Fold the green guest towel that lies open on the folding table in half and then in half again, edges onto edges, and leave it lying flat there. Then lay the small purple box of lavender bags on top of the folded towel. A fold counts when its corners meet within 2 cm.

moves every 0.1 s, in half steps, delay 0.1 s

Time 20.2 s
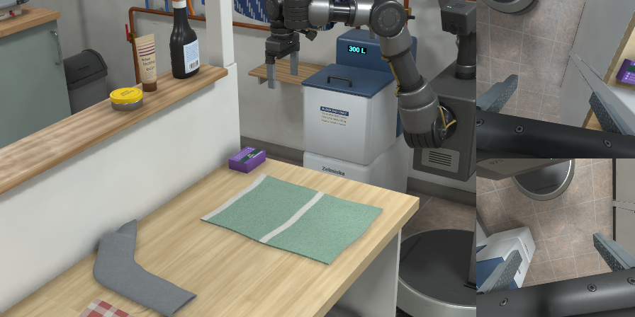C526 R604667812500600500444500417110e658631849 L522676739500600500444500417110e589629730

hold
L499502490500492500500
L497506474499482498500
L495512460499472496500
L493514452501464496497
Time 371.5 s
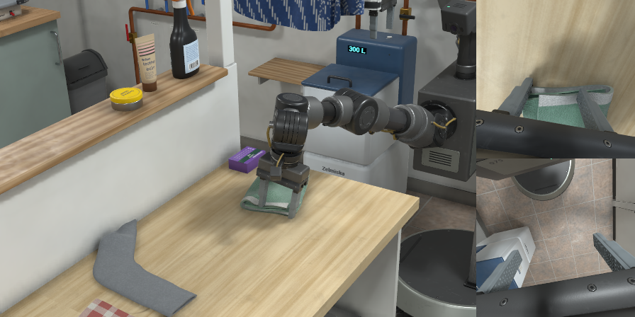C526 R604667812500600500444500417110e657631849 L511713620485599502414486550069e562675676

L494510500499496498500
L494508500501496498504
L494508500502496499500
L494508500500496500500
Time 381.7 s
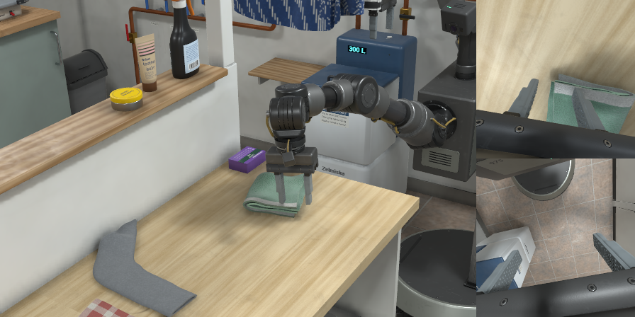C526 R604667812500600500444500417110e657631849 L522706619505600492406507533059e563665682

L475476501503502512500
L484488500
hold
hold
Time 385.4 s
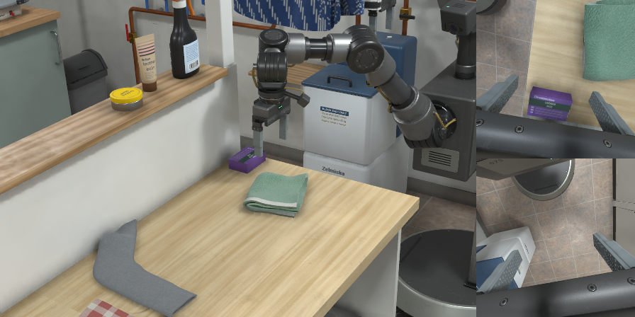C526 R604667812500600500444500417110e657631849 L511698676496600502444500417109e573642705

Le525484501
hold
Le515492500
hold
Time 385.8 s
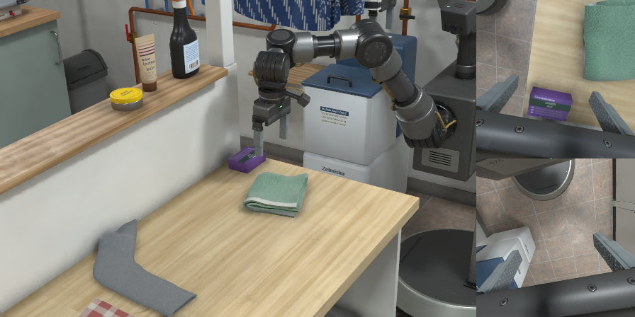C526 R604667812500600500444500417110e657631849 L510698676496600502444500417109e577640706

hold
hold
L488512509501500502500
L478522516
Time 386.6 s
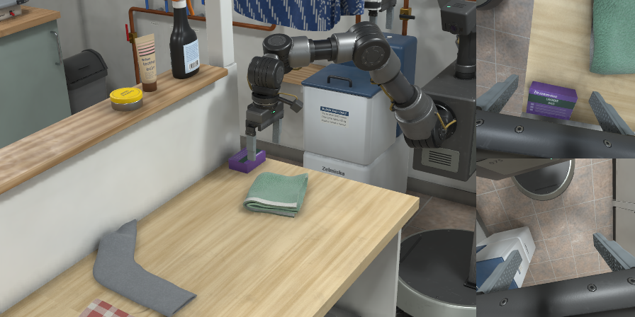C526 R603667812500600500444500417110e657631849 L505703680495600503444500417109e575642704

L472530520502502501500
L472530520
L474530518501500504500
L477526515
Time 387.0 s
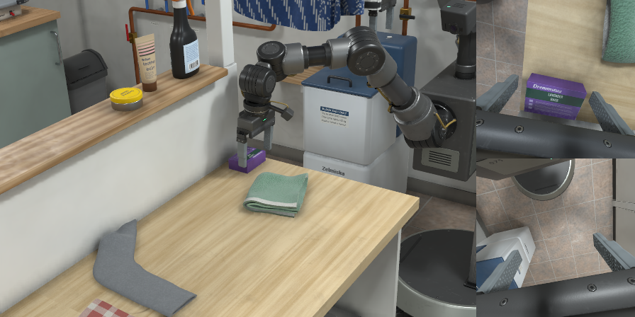C526 R604667812500600500444500417110e657631849 L499709684494600505443500418109e571644703

L486514510
hold
hold
hold
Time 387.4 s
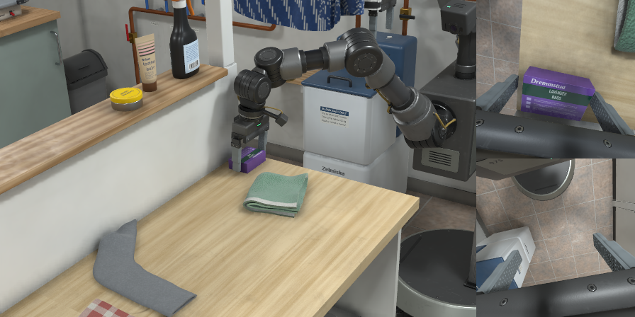C526 R604667812500600500444500417110e657631849 L496713686493600505443500418109e570645703

hold
L500500500502500499475
hold
L500500500500500500500
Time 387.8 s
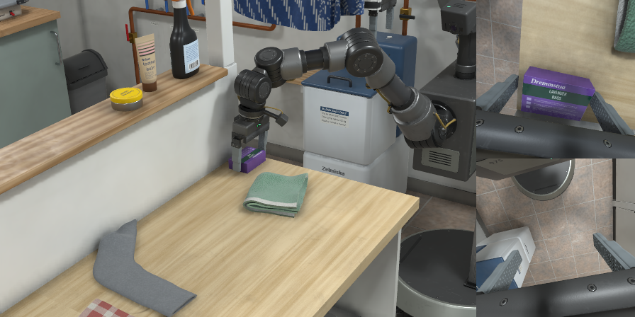C526 R604667812500600500444500417110e657631849 L496713686492600505443500418109e570645703

hold
hold
hold
hold
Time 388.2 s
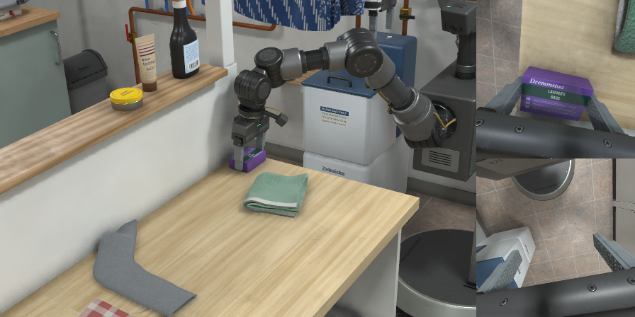C526 R604667812500600500444500417110e657631849 L496713686492600505443500418089e570645703

hold
L514480490498500499500e514486513
L527462478e524474520
L535448470497500497500e526474520
L535448461496500495500e515484517
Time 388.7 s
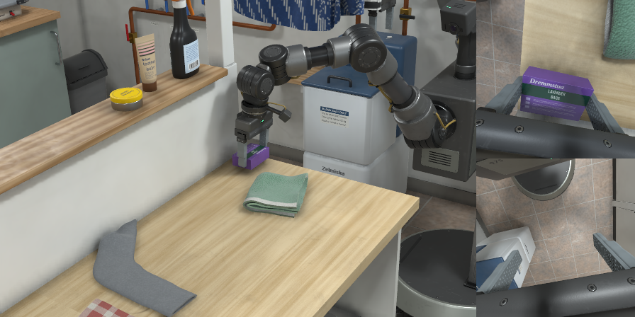C526 R603667812500600500444500417110e657631849 L499708683493600504443500418088e573643705

L528456451496496495500
L524468444498492494500
L520474437499490496500
L519480433498490499500
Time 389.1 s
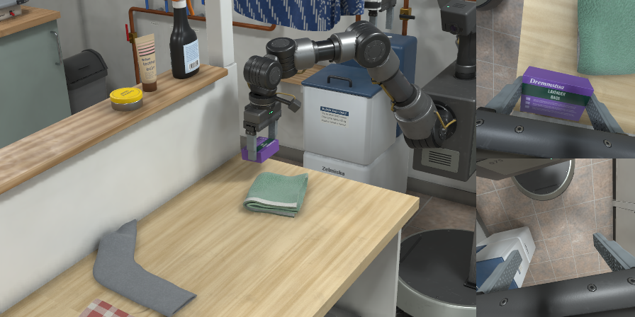C526 R604667812500600500444500417110e657631849 L506699671497600502447500415088e574641706

L517488431498488501500
L517494431500486500500
L517498431501486502500
L516502429501486502500
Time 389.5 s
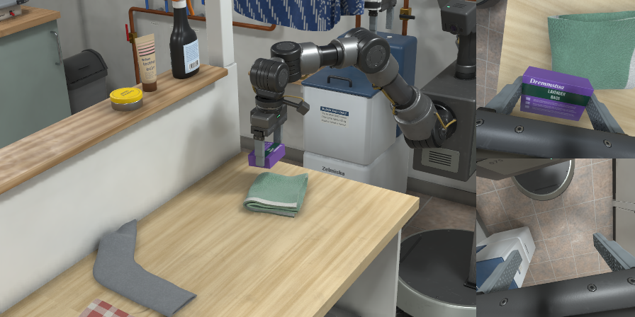C526 R604667812500600500444500417110e657631849 L509698657496600502455500411088e573645700

L517504431501486502500
L519510433501488502500
L522518436501488504500
L525522439501488504500
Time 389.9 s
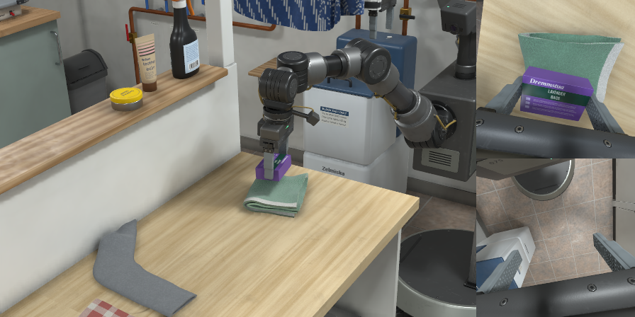C526 R603667812500600500444500417110e657631849 L513699644495600502463500407088e572648694

L523522446501490504500e501520466
L520520453499492504500e490526472
L512512474e489520484
L504504491500498500500e495510495
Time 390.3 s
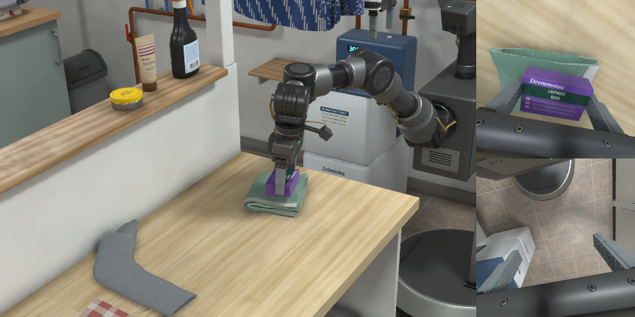C526 R603667811500600500444500417110e657631849 L517704633491600503469500405088e573653686

hold
hold
hold
L501502502
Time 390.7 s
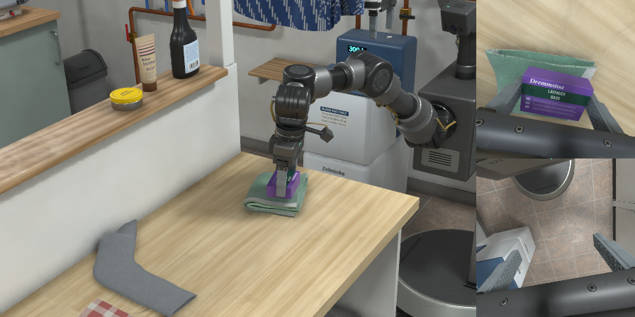C526 R604667812500600500444500417110e657631849 L517704633492600503469500405088e572654686

L501506502
L502508501
L502510501e495506497
L500512500
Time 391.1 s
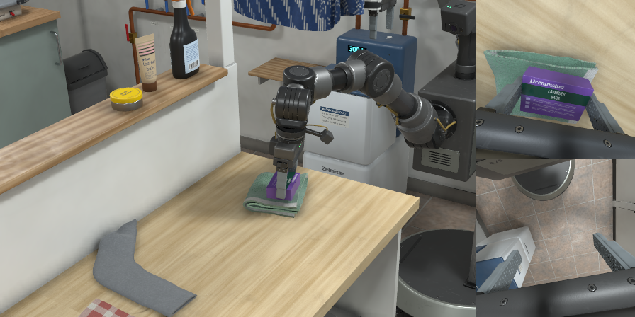C526 R604667812500600500444500417110e657631849 L518705633491600503469500405088e573654685

L498512501
L500510500
L502508501e495506497
L502508501
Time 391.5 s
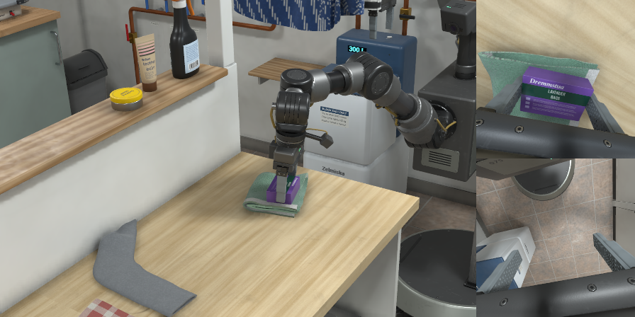C526 R604667812500600500444500417110e657631849 L517708633492600503469500405088e572654685

L500510500
L500512500
L500498500
hold
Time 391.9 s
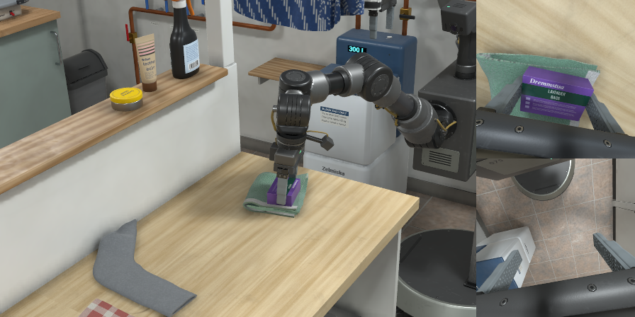C526 R604667812500600500444500417110e657631849 L518709633491600502470500405089e572655684

hold
hold
hold
L501500502
L501500502500500500522
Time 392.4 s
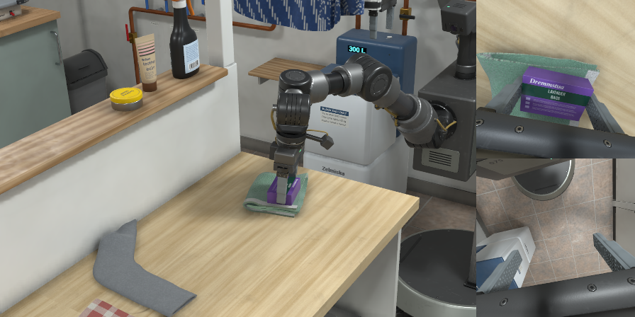C526 R604667812500600500444500417110e657631849 L517708633491600503469500405089e571655685

hold
hold
hold
hold
hold
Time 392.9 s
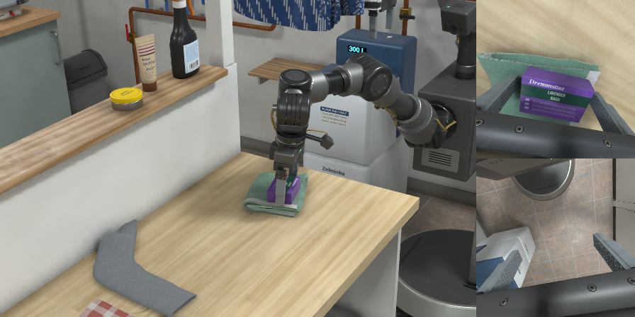C526 R604667812500600500444500417110e657631849 L517708633491600503469500405110e572655685

L500490500
L500470500
L500446500
L501430504499500498500
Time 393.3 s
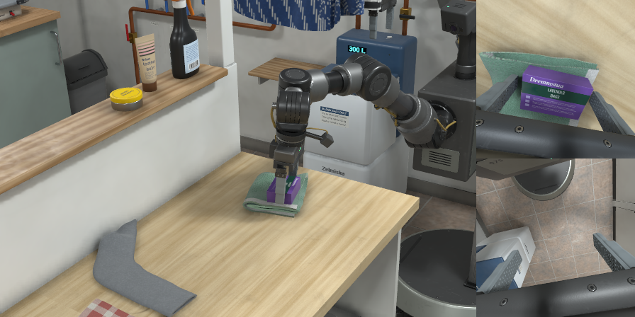C526 R604667811500600500444500417110e657631849 L517706633492600503469500405110e571655685

L504424505499502496500
L511424509498504492500
L518426514497504490500
L521426515495506491500
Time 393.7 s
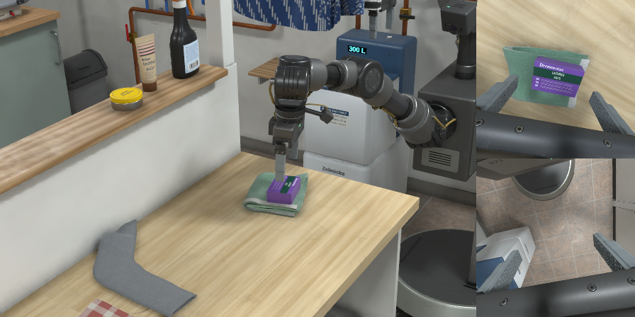C526 R603667812500600500444500417110e657631849 L519689635495600502468500405110e566657689

L519428516495506491500
L518436514497506490500e505504486
L515452510497504490500e519494485
L509474504e516490491
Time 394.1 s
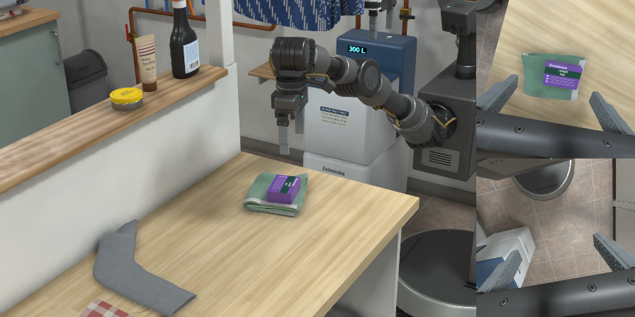C526 R604667812500600500444500417110e657631849 L522676638502600499464500407110e566657688

L505490503500502500500e507496496
Le502498499
hold
hold
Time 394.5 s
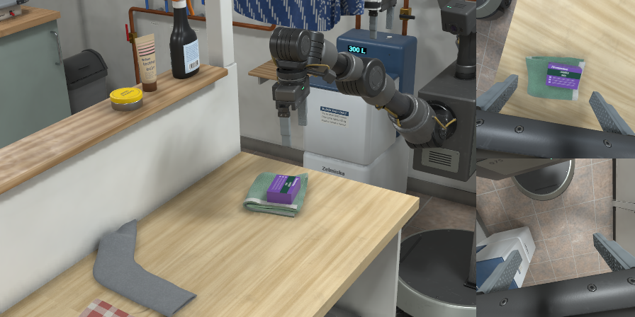C526 R604667812500600500444500417110e657631849 L523673638504600499463500407110e568656687

hold
L500500500
hold
hold
hold
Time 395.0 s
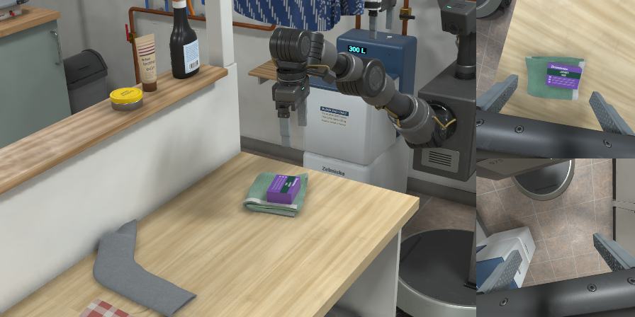C526 R604667812500600500444500417110e657631849 L523673638503600499463500407110e568656687

hold
hold
hold
hold
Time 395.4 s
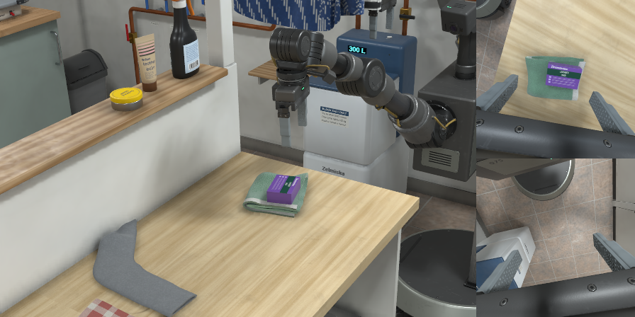C526 R604667812500600500444500417110e657631849 L523673638503600499463500407110e568656687

hold
hold
hold
hold
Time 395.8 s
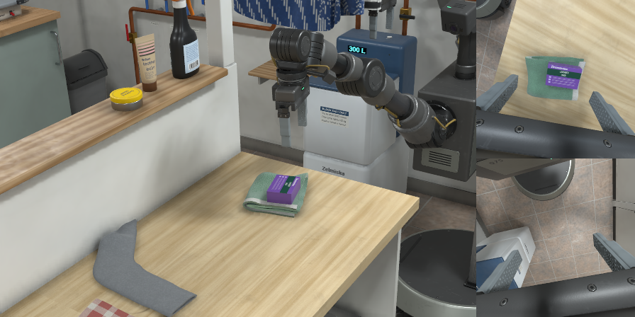C526 R604667812500600500444500417110e657631849 L523673638503600499463500407110e568656687

done
